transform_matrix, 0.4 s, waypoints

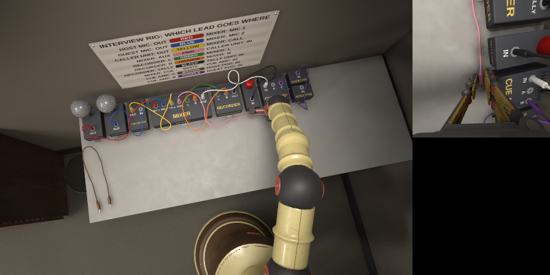R 738 -8 25, 21 -4 -98, 96 20 19, 18. Base. Camera 327 219 1294, 21 3 -98, 11 -99 -1
matrix: -0.185 0.961 0.206 0.738 0.979 0.197 -0.042 -0.008 -0.081 0.194 -0.978 0.025; gripper: 0.018
base: 0.000 0.000 0.000

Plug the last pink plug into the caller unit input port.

matrix: -0.190 0.971 0.143 0.736 0.978 0.199 -0.053 -0.008 -0.081 0.130 -0.988 0.021
